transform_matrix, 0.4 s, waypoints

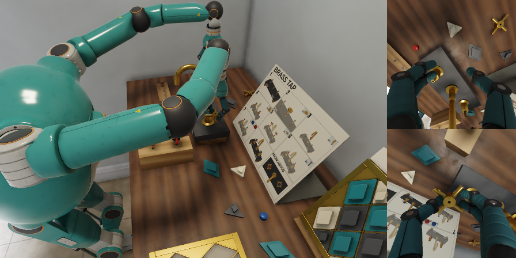R 559 17 157, -1 0 -100, -51 86 0, 27, tips 0 -22 145, 12 22 146, -12 22 146. L 636 334 180, 0 0 -100, 82 -57 0, 57, tips 0 38 145, 12 -37 146, -12 -36 146. Base. Camera 348 -658 692, 15 74 -65, 98 -21 -2
right matrix: -0.858 -0.513 -0.008 0.559 -0.513 0.858 0.000 0.017 0.007 0.004 -1.000 0.157; gripper: 0.027; thumb: 0.000 -0.022 0.145; index: 0.012 0.022 0.146; middle: -0.012 0.022 0.146
left matrix: 0.574 0.819 0.000 0.636 0.819 -0.574 0.002 0.334 0.001 -0.001 -1.000 0.180; gripper: 0.057; thumb: 0.000 0.038 0.145; index: 0.012 -0.037 0.146; middle: -0.012 -0.036 0.146
base: 0.000 0.000 0.000

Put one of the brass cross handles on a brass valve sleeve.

right matrix: -0.735 -0.678 -0.011 0.553 -0.678 0.735 0.010 0.072 0.001 0.015 -1.000 0.158; gripper: 0.012; thumb: 0.000 -0.007 0.140; index: 0.012 0.009 0.142; middle: -0.012 0.010 0.143
left matrix: 0.574 0.819 0.000 0.636 0.819 -0.574 0.001 0.335 0.001 -0.001 -1.000 0.179; gripper: 0.058; middle: -0.012 -0.037 0.146
